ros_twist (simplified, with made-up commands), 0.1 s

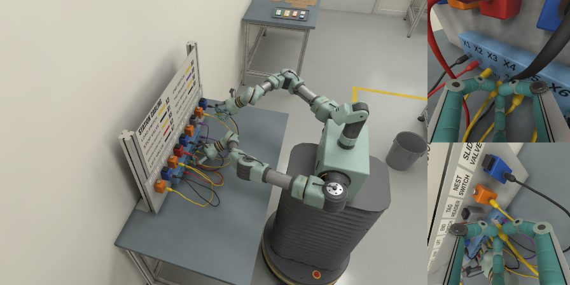R 646 -210 209, 74 2 -67, -67 -2 -74, 10, tips 0 -9 132, 14 6 132, -14 6 133. L 714 35 56, 74 52 -43, 68 -56 47, 9, tips 0 8 129, 14 -6 133, -13 -5 133. Base. Camera 265 911 1299, 23 -62 -75, -95 -31 -3

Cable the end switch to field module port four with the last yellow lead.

right_twist: {linear: {x: 0.000, y: 0.000, z: 0.000}, angular: {x: 0.00, y: 0.00, z: 0.00}}
right_gripper: {position: 0.000}
right_thumb: {thumb_x: 0.000, thumb_y: 0.000, thumb_z: 0.000}
right_index: {index_x: 0.000, index_y: 0.000, index_z: 0.000}
right_middle: {middle_x: 0.000, middle_y: 0.000, middle_z: 0.000}
left_twist: {linear: {x: 0.020, y: 0.000, z: -0.001}, angular: {x: 0.00, y: 0.00, z: 0.00}}
left_gripper: {position: 0.000}
left_thumb: {thumb_x: 0.000, thumb_y: 0.000, thumb_z: 0.000}
left_index: {index_x: 0.000, index_y: 0.000, index_z: 0.000}
left_middle: {middle_x: 0.000, middle_y: 0.000, middle_z: 0.000}
cmd_vel: {linear: {x: 0.000, y: 0.000}, angular: {z: 0.00}}
